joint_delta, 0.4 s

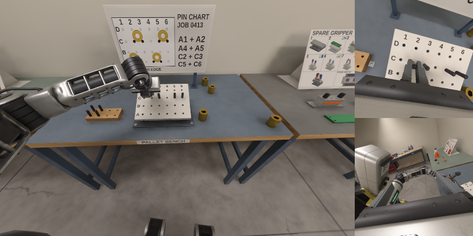R joints 86 34 -29 82 -38 88 -22, 379 -107 520, -31 94 -16, 95 28 -15, 110. L joints 74 39 -72 101 -139 83 67, 582 184 136, 65 10 -75, 16 -99 1, 11. Torso joints 377. Base. Head 6 44. Camera 122 9 434, 71 7 -70, 10 -99 0

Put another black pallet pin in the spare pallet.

L492499496491492488499489 B500500500 E501499
